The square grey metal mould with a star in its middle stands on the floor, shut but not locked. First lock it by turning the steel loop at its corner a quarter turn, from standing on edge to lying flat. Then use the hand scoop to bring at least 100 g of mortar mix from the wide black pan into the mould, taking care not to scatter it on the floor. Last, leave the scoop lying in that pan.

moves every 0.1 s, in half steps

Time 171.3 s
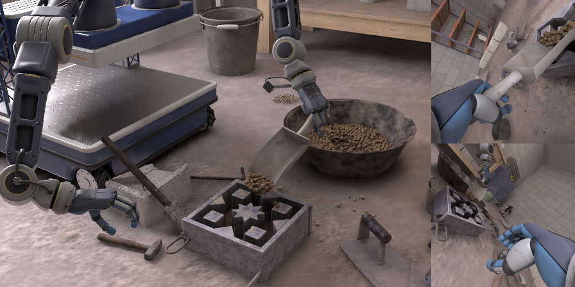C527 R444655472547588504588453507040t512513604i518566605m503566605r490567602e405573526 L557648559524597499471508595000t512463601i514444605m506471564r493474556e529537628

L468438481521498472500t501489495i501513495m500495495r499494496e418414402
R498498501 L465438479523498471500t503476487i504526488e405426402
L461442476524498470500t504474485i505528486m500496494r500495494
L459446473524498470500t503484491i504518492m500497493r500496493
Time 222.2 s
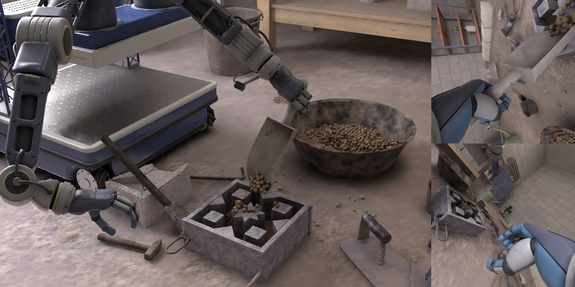C527 R444655472547588504588453507040t512513604i518566605m503566605r490567602e405573526 L547630552561574527465495594000t511455598i516452602m505470563r492473558e452538578

Lt502498499i500504499
Lt501505502i499497502m500497494
Lt500510503i497492503
Lr500496493
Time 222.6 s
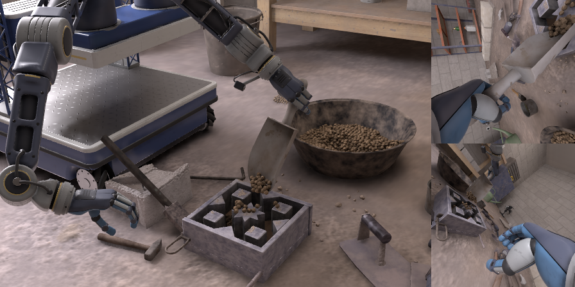C527 R444655472547588504588453507040t512513604i518566605m503566605r490567602e405573526 L547630552561574527465495593000t513460601i514447605m505470563r492473558e453538578

Lt499505501i499498500m500496496r500496494
Lt502489496i502514495
Lt503476488i504527488
Lt504473485i504528485m500497495
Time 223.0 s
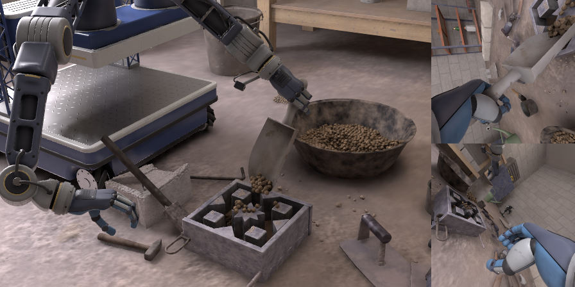C527 R444655472547588504588453507040t512513604i518566605m503566605r490567602e405573526 L547630552561574527465495593000t513458599i514451603m506470563r492473558e453538578

Lt503481488i504520489m500497494r500496493
Lt502490494i503513494
Lt501498499i502505499
Lt500506502i501497502
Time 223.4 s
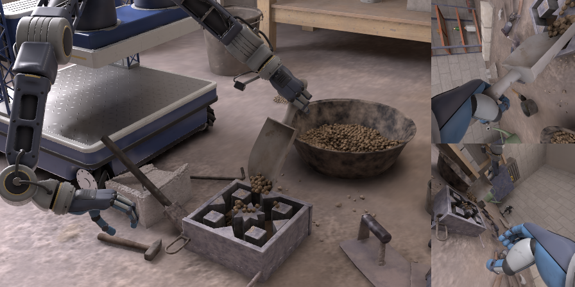C527 R444655472547588504588453507040t512513604i518566605m503566605r490567602e405573526 L547630552561574527465495594000t513456599i514450603m506470563r493473558e453538578

Lt499510503i499493503m500497494
Lm500497495
Lt499502501i499501500m500496496r499496494
Lt502486494i502517493r499495495
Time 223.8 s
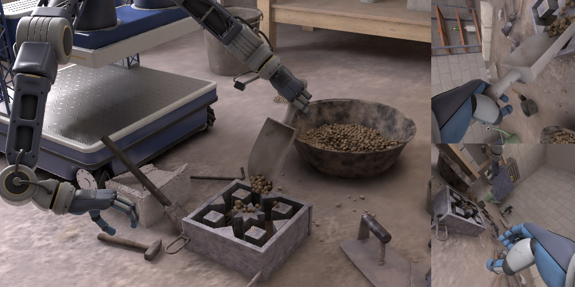C527 R444655472547588504588453507040t512513604i518566605m503566605r490567602e405573526 L547630552561574527465495594000t513465602i514443606m506471563r493473557e453538578

Lt504474487i504528486
Lt504475486i504526486r500496493
Lt503484491i503517491m500497494r500496493
Lt501493496i502509496
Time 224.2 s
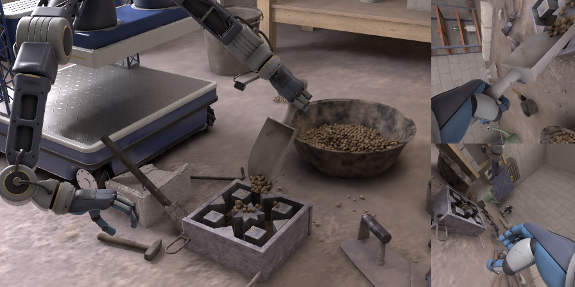C527 R444655472547588504588453507040t512513604i518566605m503566605r490567602e405573526 L547630552561574527465495594000t513456599i513451603m506470563r492473558e453538578

Lt500501500i501501500r500496493
Lt499509503i500493503
Lt499509503
Lm500496495
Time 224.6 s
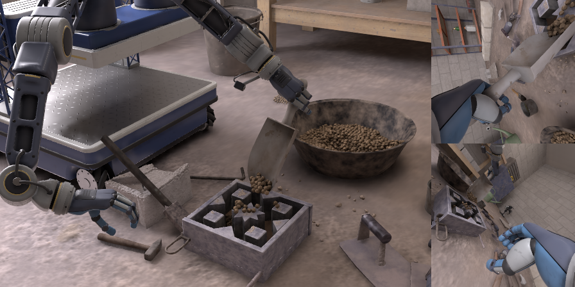C527 R444655472547588504588453507040t512513604i518566605m503566605r490567602e405573526 L547630552561574527465495594000t513463601i513444606m506471562r493473557e453538578

Lt501493497i501511496m500496496r499495495
Lt503479489i504524489
Lt504473485i505529485r500496494
Lt503482490i500519490m500497494r500496493
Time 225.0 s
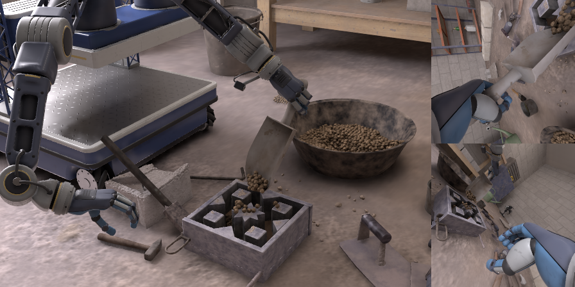C527 R444655472547588504588453507040t512513604i518566605m503566605r490567602e405573526 L547630552561574527465495593000t513454597i520456601m506470563r492472558e453538578

Lt501493497i496506498
Lt503500500i499499501m500497494
Lt503507503i499491504
Lt501510504i498490504
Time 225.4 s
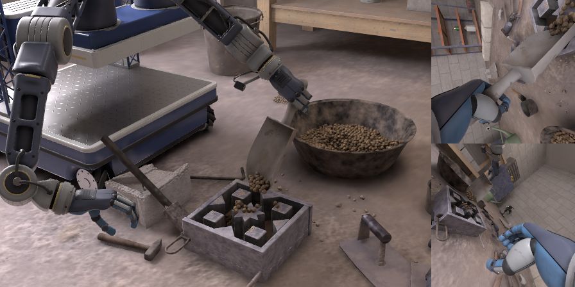C527 R444655472547588504588453507040t512513604i518566605m503566605r490567602e405573526 L547630552561574527465495594000t511457599i516451604m505470563r492473558e453538578

Lt500509503m500497495
Lt500503501i500499500m500496496r500496494
Lt502487495i502515494m500495497
Lt504475487i504527487m500496496
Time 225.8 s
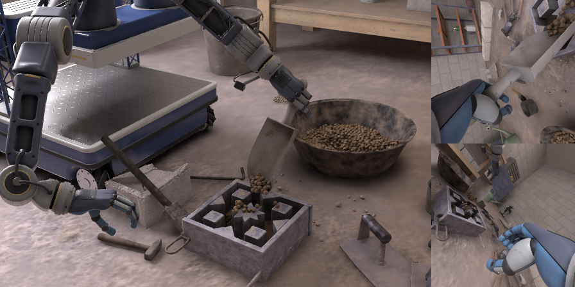C527 R444655472547588504588453507040t512513604i518566605m503566605r490567602e405573526 L547630552561574527465495594000t512462601i515447605m506470563r493473558e453538578

Lt504475486i503527486m500497495
Lt503484491i503517492m500498494
Lt502493496i503510497
Lt501501500i501501501
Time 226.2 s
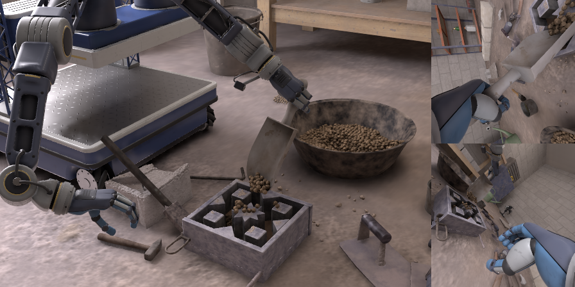C527 R444655472547588504588453507040t512513604i518566605m503566605r490567602e405573526 L547630552561574527465495594000t512457599i513451603m506470563r493473558e453538578

Lt500509503i500493503m500498494
Li499493502m500497494
Li499496501m500496496
Lt501496498i501507498
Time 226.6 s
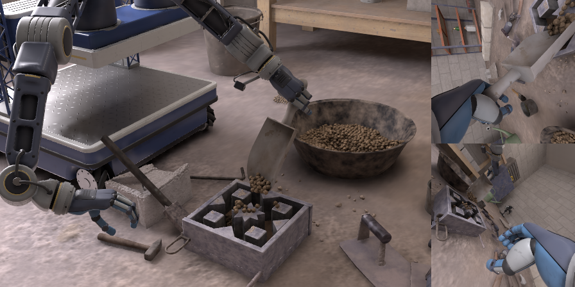C527 R444655472547588504588453507040t512513604i518566605m503566605r490567602e405573526 L547630552561574527465495594000t512465602i514443606m506470563r493473558e453538578

Lt502482492i503521492
Lt504472484i505530484
Lt503479488i503522488m500497495r499496493
Lt502489494i501513494m500498494
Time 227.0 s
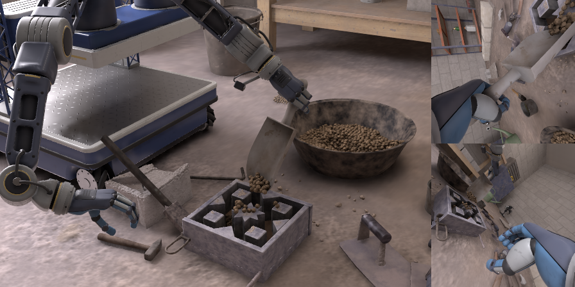C527 R444655472547588504588453507040t512513604i518566605m503566605r490567602e405573526 L547630552561574527465495594000t512456598i514452603m506470563r492473558e453538578

Lt501498499i501505499
Lt500506502i500496502r500496493
Lt500509503i499493503m500498494
Li499494502m500496495
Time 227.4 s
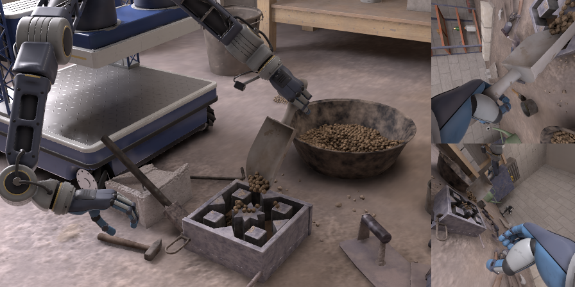C527 R444655472547588504588453507040t512513604i518566605m503566605r490567602e405573526 L547630552561574527465495594000t513460600i515448605m506471562r492473557e453538578

Lt500501501i499500500m500496496r500495495
Lt502486494i502516493m499495497
Lt504474486i505528486m499496496
Lt504476486i505526486m500497495r499496493
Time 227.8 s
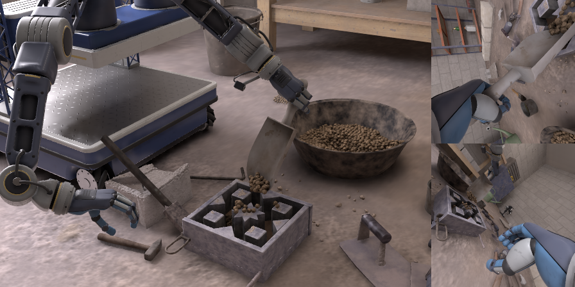C527 R444655472547588504588453507040t512513604i518566605m503566605r490567602e405573526 L547630552561574527465495593000t513457599i514451603m506470563r493472558e453538578

Lt502485492i503517492m500498494
Lt501494497i502509497
Lt500502500i501501500r500496493
Lt499510503i500493503m500498494
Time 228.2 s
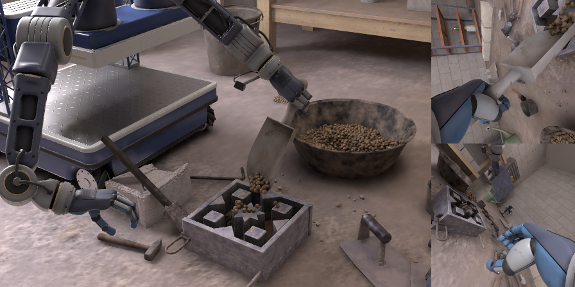C527 R444655472547588504588453507040t512513604i518566605m503566605r490567602e405573526 L547630552561574527465495594000t514458599i514450603m506470563r492473558e453538578

Lm500497494
Lt500503502i500498501m500496496r500496494
Lt501487495i502516494
Lt504474486i505528486
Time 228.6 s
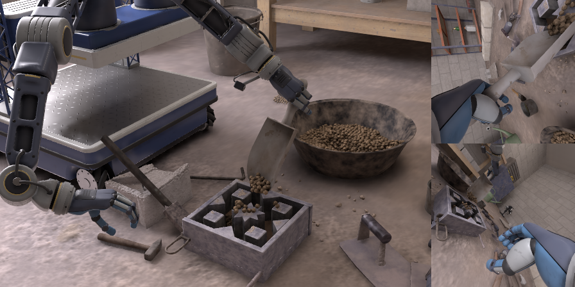C527 R444655472547588504588453507040t512513604i518566605m503566605r490567602e405573526 L547630552561574527465495594000t513461601i514448605m506470563r493473558e453538578

Lt504475485i505526485m500497495
Lt502484491i503517492m500497494r500496493
Lt501493497i502509497
Lt500502500i501501500
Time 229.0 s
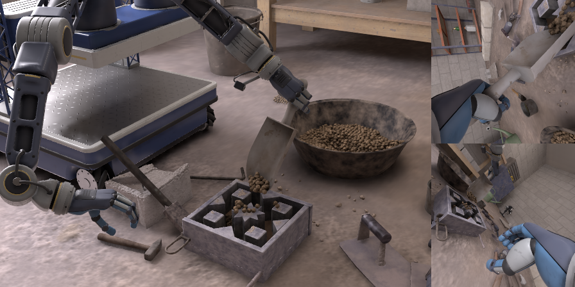C527 R444655472547588504588453507040t512513604i518566605m503566605r490567602e405573526 L547630552561574527465495593000t514457599i515451603m506470563r493473558e453538578

Lt499509503i499493503
Lt499509502i499493502
Lt499506502i499496501m500496496r499496494
Lt501493498i501510497m499496497r499495495
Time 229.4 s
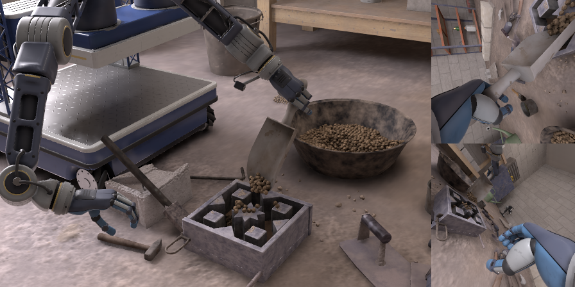C527 R444655472547588504588453507040t512513604i518566605m503566605r490567602e405573526 L547630552561574527465495594000t513465602i513443606m506470563r493473557e453538578

Lt503479490i504523490
Lt504473485i505529485m500497495r500496494
Lt503482490i501519490m500497494e515486503
Lt501492496i497509496e531474505
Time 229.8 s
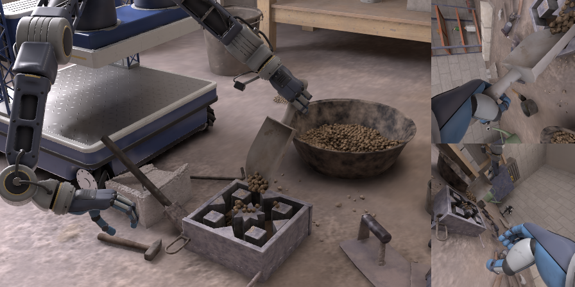C527 R444655472547588504588453507040t512513604i518566605m503566605r490567602e405573526 L547630552561574527465495594000t512455598i515452602m505470563r492472558e453537578

Lt502500500i500502500r500496493e534468508
Lt501508502i500495502e537470509
Lt500510503i499493503m500498494e538468510
Lm500497495e544470512
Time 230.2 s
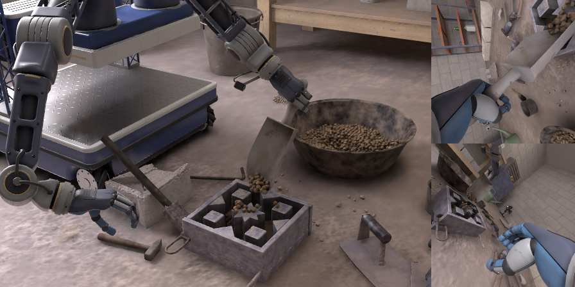C527 R444655472547588504588453507040t512513604i518566605m503566605r490567602e405573526 L547630553561574527465495593000t513462600i514446605m506470563r493473558e460531580

Lt500498500i500504499m500496496r499496494e543468515
Lt502483493i502519492e546472515
Lt505472485i505530485e548468519
Li504524487m500497495r500496493e553472520
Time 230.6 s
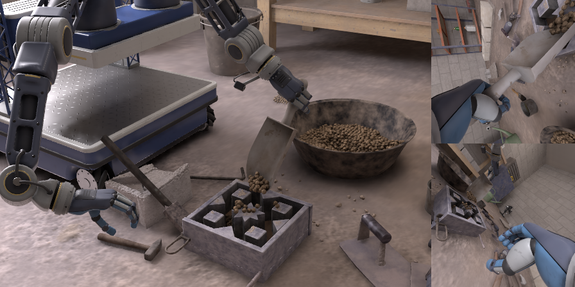C527 R444655472547588504588453507040t512513604i518566605m503566605r490567602e405573526 L547630552561574527465495593000t513457599i514451603m506470563r492473558e468526583

Lt502487492i503515493m500498494e554474522
L500496500t501495497i502507498e556474526
Lt500504501i499499501e560478528
Lt499510503i496492502m500498494e565480532
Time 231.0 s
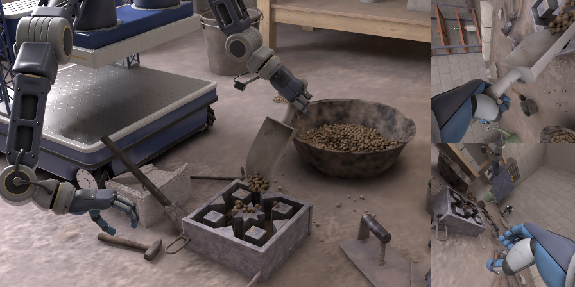C527 R444655472547588504588453507040t512513604i518566605m503566605r490567602e405573526 L547630553561574527465495593000t513457599i517451604m506470563r492473558e479521587

Li498493502m500497495e566484536
L497494499498500501500t499505502i499497501m500496496r500496494e557488532
L491486496503500494500t501489496i501513496m500495497r500495495e515492510
L482478489509500488500t504476488i504526488m500496496
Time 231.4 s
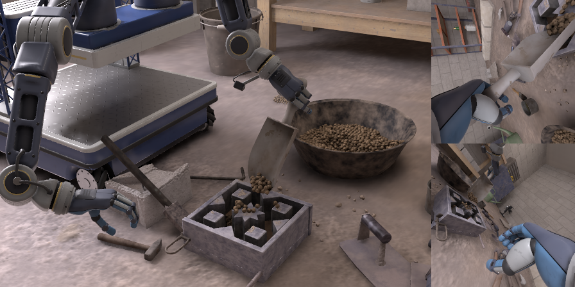C527 R444655472547588504588453507040t512513604i518566605m503566605r490567602e405573526 L547629552563572528464495593000t513463601i514446605m506470563r493473558e488519592

L471472482514498480500t504474485i505528485r499496493
L467468478517498474500t503483491i504518491m500498494r499496493
L461470476520498470500t501492496i502511496
L460474474522496469500t500501500i501503500r500496493
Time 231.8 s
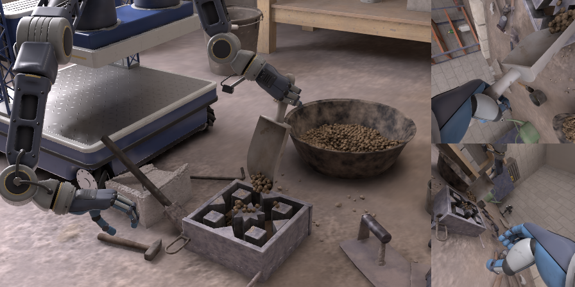C527 R444655472547588504588453507040t512513604i518566605m503566605r490567602e405573526 L541623548575555537462490592000t514456599i513451603m506470563r492473558e472521585

L459478473519496468500t499508502i500494502m500498494
L457484474520498470500t499509502i500493502
L460488474517498474500t499507502m500496496
L466490476515498478500t501491496i502511496r499496495
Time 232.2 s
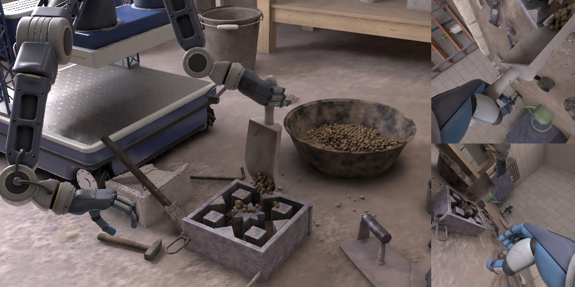C527 R444655472547588504588453507040t512513604i518566605m503566605r490567602e405573526 L533619543583534545458485590000t513464601i514444605m506471562r493473557e460528581

L473492481511498482500t503477489i504525489m499496497
L477492483508500486500t504474486i504528486m499497496r499496494
L478492485507500489500t503483491i504518492m500497495r500496493
L478494485507500489500t501493496i502510496m500498494
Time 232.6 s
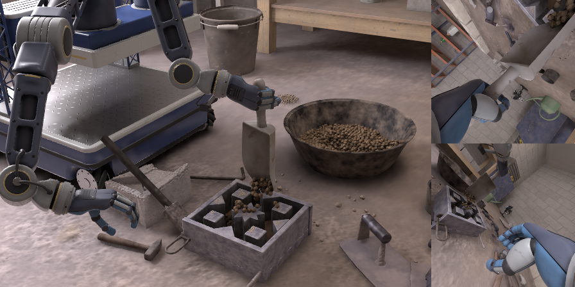C527 R444655472547588504588453507040t512513604i518566605m503566605r490567602e405573526 L527617539586518548455483588000t513456598i513451603m506470562r492472558e455534579

L479496484507500489500t500501500i501502500
L479496484507500489500t499509503i500494503
L479496484507500489500t500509503i500493503
L479496484509502488500t499507502m499496497
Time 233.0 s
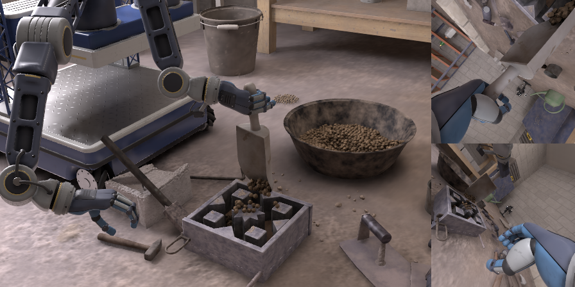C527 R444655472547588504588453507040t512513604i518566605m503566605r490567602e405573526 L523616535587508549453482587000t513463601i514445606m506471561r493473557e452539578

L478498485509502488500t501491496i502512495m499495498r499495495
L478498485507500489500t503477488i504526487r499496495
L479500484507500489500t504474486i505528485m500496496r500496494
L480500486507500489500t503484491i503517491m500497495
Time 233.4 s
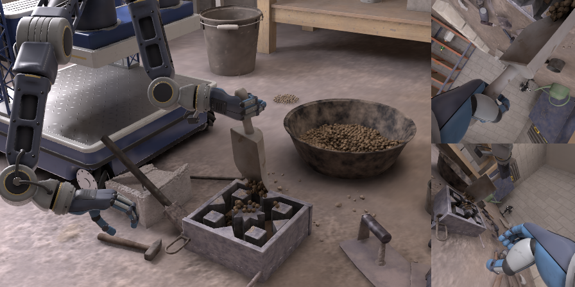C527 R444655472547588504588453507040t512513604i518566605m503566605r490567602e405573526 L518616532588497548452480586000t513456598i514452603m506470562r492472558e449545577

L480500486507500489500t502493496i503510496m500498495
L479500484509500488500t501501500i501502500
L479502484509500488500t499509503i499494503m500498495
L480504486507500489500t499510503i498492503
